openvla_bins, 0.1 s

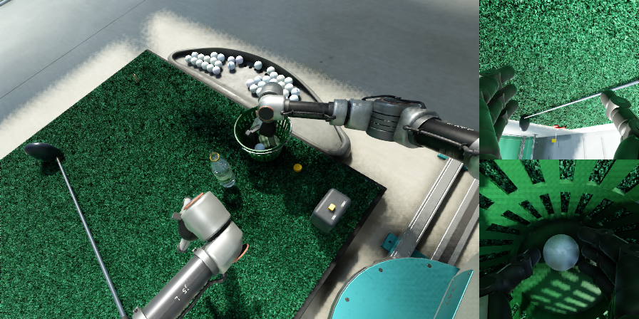R 86 -49 899, -8 68 73, -73 -54 42, 49, tips 0 -32 145, 23 30 147, 0 35 147, -23 30 146. L -153 191 642, -36 35 86, -19 88 -43, 100, tips 0 59 145, 23 -58 147, 0 -58 147, -23 -58 147. Base. Camera 873, -17 -47 -87

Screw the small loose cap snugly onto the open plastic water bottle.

128 128 128 128 128 128 102 128 128 128 128 128 128 128 127 128 128 128 128 128 128 128 128 128 128 202 128 128 128 128 128 128 128 128 128 128 128 128 128 128 128
